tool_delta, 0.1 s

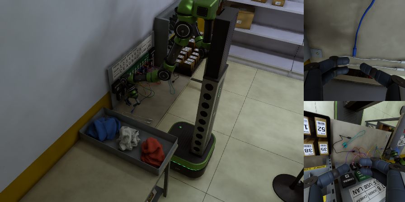R 280 1123 2047, -31 88 -35, -21 -43 -88, 22, tips 0 -20 130, 12 18 131, -12 19 130. L -152 1421 1523, -10 98 -15, 91 3 -42, 22, tips 0 20 129, 12 -19 130, -12 -19 130. Base. Camera 1490, 1 67 74, 100 -1 0

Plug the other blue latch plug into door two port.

R500500500500500500499t500500500i500500500m500500500 L503498523501500500501t500501500i500501500m500500500 B500500500
